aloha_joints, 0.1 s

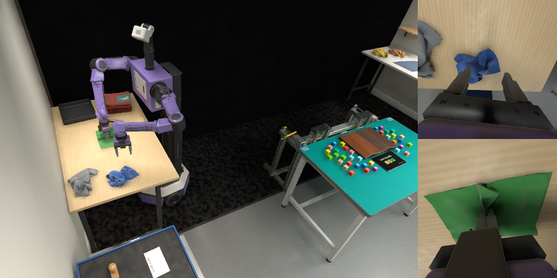R joints 112 -11 29 97 -47 -32 88, 414 -19 814, 0 1 -100, -12 -99 0, 4. L joints 98 83 73 121 56 98 -97, 410 353 965, 0 0 -100, -97 25 0, 70. Torso joints 810. Base. Camera 761 1651 2219, -47 -60 -65, -83 56 8
[1.704, 1.455, 1.266, 2.107, 0.980, 1.702, -1.691, 0.74, 1.954, -0.190, 0.502, 1.685, -0.815, -0.560, 1.532, 0.05, 0.810, 0.000, 0.000, 0.000]

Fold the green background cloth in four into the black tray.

[1.704, 1.453, 1.267, 2.105, 0.981, 1.703, -1.691, 0.74, 1.956, -0.186, 0.505, 1.687, -0.809, -0.567, 1.530, 0.04, 0.810, 0.000, 0.000, 0.000]
